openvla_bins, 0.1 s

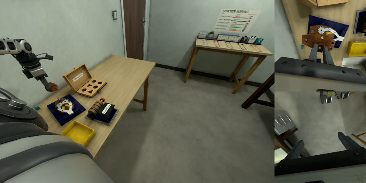R 392 79 23, 0 75 66, -82 -38 42, 110. L -494 -30 582, 0 75 66, 77 42 -48, 18. Base. Head 34 42. Camera 541, 0 -75 -66

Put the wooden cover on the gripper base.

128 128 128 128 128 128 255 128 141 139 128 128 128 1 128 128 128 128 128
